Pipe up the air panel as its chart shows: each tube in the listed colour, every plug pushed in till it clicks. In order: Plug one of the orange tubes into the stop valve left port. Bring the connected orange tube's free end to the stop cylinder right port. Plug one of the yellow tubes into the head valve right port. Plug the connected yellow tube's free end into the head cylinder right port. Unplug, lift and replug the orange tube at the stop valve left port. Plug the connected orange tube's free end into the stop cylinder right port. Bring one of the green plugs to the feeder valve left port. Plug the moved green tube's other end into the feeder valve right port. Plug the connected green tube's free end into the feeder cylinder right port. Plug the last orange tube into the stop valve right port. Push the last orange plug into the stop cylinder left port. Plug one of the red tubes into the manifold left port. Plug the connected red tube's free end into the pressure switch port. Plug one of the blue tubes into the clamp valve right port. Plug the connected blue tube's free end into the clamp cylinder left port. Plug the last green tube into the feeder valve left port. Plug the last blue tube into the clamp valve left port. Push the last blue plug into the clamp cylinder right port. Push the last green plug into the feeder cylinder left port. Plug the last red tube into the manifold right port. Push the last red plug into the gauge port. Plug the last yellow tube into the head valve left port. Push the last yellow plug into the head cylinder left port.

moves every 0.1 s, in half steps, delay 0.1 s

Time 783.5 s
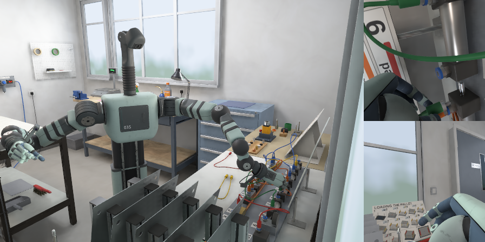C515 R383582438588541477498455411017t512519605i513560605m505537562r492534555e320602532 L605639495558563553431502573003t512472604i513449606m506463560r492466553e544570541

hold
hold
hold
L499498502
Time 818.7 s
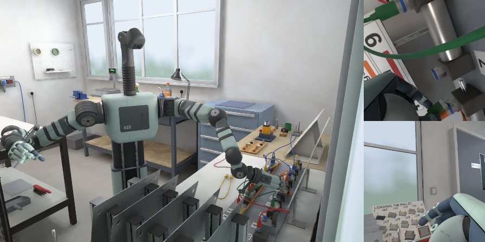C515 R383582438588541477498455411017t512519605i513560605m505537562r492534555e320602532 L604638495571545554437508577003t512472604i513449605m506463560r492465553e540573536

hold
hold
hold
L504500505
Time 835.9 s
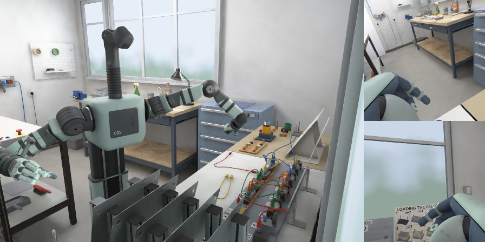C515 R409582407591541503523455414017t512519605i513560605m505537562r492534555e322602478 L575620625531581549582503443017t513481604i513440605m505464562r492466556e534544573

L492498511502492497500e502504501
Le501502498
L499500502
L499500502
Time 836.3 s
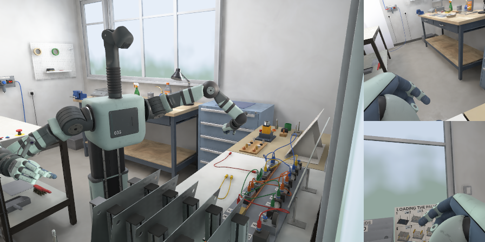C515 R409582407591541503523455414017t512519605i513560605m505537562r492534555e322602478 L573620629530579554587500451017t513481604i513440605m505464562r492466556e534545575

hold
hold
hold
L497498498
hold
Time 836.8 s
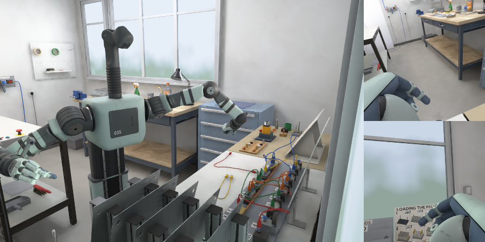C515 R409582407591541503523455414017t512519605i513560605m505537562r492534555e322602478 L573620628530579554587501450017t513481604i513440605m505464562r492466556e534545575

hold
hold
L499526502498500499500
L499556502
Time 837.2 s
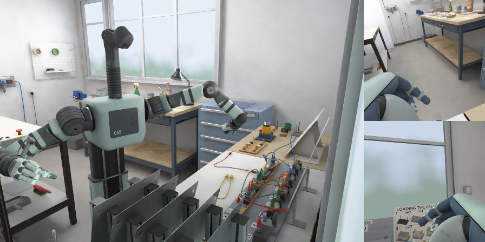C515 R409582407591541503523455414017t512519605i513560605m505537562r492534555e322602478 L573623628530579553587500450017t513481604i513440605m505464562r492466556e534546575

L498576503
L499588502
L499586502
L496578502
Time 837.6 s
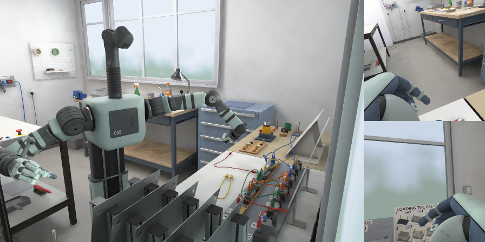C515 R409582407591541503523455414017t512519605i513560605m505537562r492534555e322602478 L573640628530579554587500451017t513481604i513440605m505464562r492466556e537560574

L496562502498500499500
L497544500
L497522500
hold
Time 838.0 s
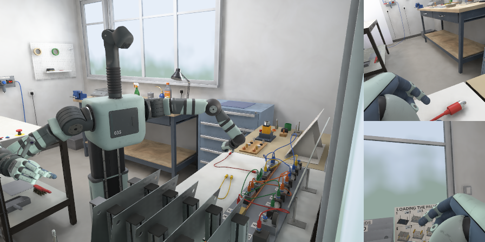C515 R409582407591541503523455414017t512519605i513560605m505537562r492534555e322602478 L573650628531579553587500451017t513481604i513440605m505464562r492466556e538568573

hold
hold
L506504522500496500500
L511510541500494500500
L510522546499492502500
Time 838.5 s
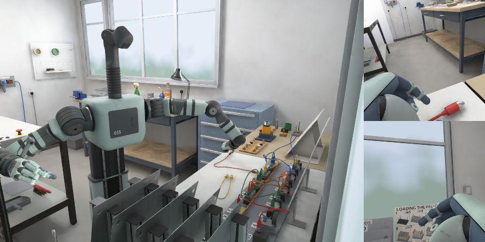C515 R409582406591541503523455414017t512519605i513560605m505537562r492534555e322602478 L574651631530579554588500452017t513481604i513440605m505464562r492466556e538570574

L508530539499492502500
L503528522
L500520507
L499510502
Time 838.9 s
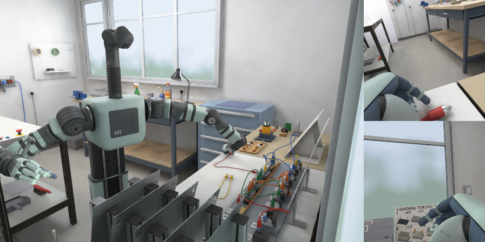C515 R409582407591541503523455414017t512519605i513560605m505537562r492534555e322602478 L576657638527579555590500456017t513481604i513440605m505464562r492466556e536582576

hold
Lt499496500i500504500
Lt500490498i501510498m500500498r500500498
L499504502t500483496i502516496m500500497
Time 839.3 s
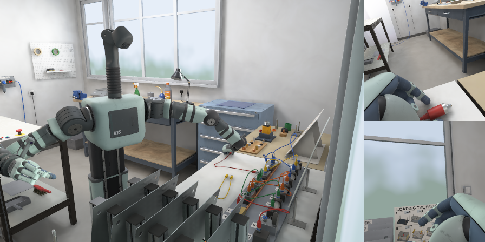C515 R409582407591541503523455414017t512519605i513560605m505537562r492534555e322602478 L576657638527579555590500456015t514480604i513441605m505464562r492466556e536583576

L499506502t500484496i502515496r500500497
L500508500t499488497i501510497m500500497
Lt499490497i501510497m500500497r500500498
Lt499489497i501511497r500500498
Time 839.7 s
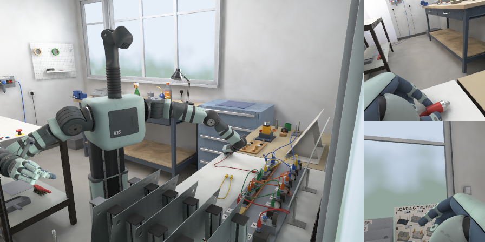C515 R409582406591541503523455414017t512519605i513560605m505537562r492534555e322602478 L576658638528579555590500456002t515471603i514450604m506464558r492466553e536584576

Li501511496m500500497r500500498
Lt499488496i501512496r500500498
hold
Lt499487496m500499498r500500498
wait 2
Lm500499499r500499499
